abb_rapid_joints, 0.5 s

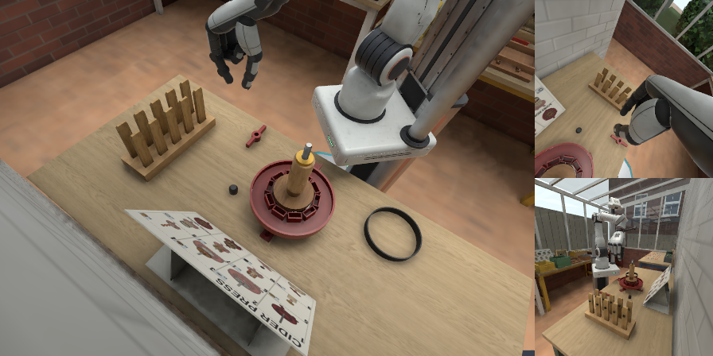R joints -21 -18 121 -47 71 52, 476 87 363, -5 14 -99, 77 -62 -13, 11, tips 21 43 176, 22 89 178, 9 62 106, -14 57 94, -30 56 84. Torso joints 512. Base. Camera 549 617 783, -18 -51 -84, -98 20 8
MoveAbsJ [-20.7,-18.5,121.4,-46.8,71.4,51.5], vmax, fine, tool0;
g_MoveTo 10.7;
Set_thumb [20.9,43.5,176.4];
Set_index [21.7,88.8,177.9];
Set_middle [9.2,62.0,105.9];
Set_ring [-13.9,57.1,93.6];
Set_little [-30.0,55.6,84.5];
Set_torso [511.8];
Set_base [0.0,0.0,0.0];

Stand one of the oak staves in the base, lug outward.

MoveAbsJ [-20.4,-11.4,116.4,-55.1,83.0,68.1], vmax, fine, tool0;
g_MoveTo 10.5;
Set_thumb [21.6,44.4,175.8];
Set_index [21.2,89.3,177.9];
Set_middle [8.9,61.9,105.1];
Set_ring [-14.0,57.1,93.9];
Set_little [-30.4,55.6,84.6];
Set_base [-0.1,-0.2,0.0];
